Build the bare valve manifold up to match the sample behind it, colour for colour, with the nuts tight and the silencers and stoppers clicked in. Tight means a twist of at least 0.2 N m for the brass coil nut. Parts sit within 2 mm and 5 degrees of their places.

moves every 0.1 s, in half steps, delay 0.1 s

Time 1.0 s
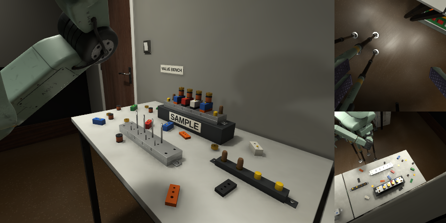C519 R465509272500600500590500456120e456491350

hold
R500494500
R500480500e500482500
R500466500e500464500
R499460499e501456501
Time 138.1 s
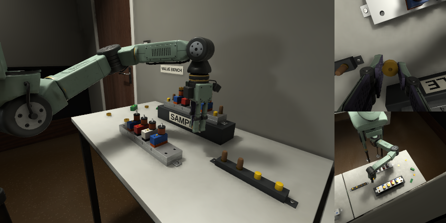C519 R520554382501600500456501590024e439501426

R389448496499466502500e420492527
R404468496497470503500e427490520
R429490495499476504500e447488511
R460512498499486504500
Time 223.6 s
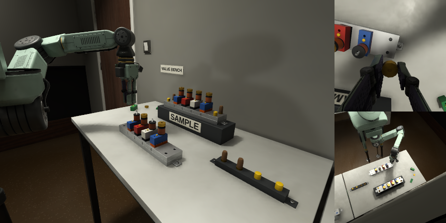C519 R463545420499600500416499554024e376498427

R532518462498482499500e542520522
R514526483498492499500
R504522495
R503514500
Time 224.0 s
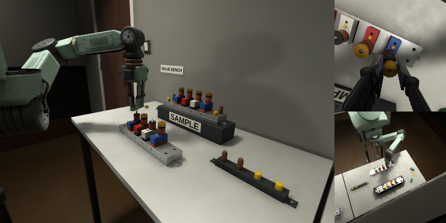C519 R469548412500600500410500543024e381501430

hold
R500502500
hold
hold
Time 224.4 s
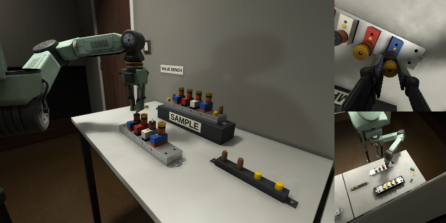C519 R469550412500600499410500543024e381501430

R500502500
R500506500
R499514502
R499520502
R499514502
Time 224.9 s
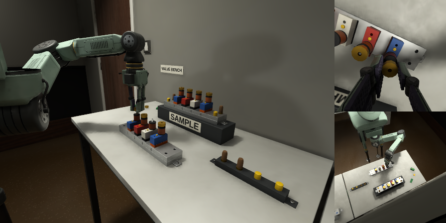C519 R469552412500600499410500544024e381502431

hold
R500502503
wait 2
R500504503
R500506503500508500500
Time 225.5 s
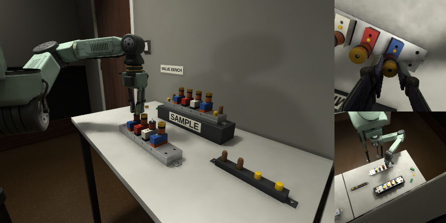C519 R469553412500600499410500544024e381502431

R500506503500548500500
R500506503500592500500
R502508504500614500500
R502508504500620500500e508530512
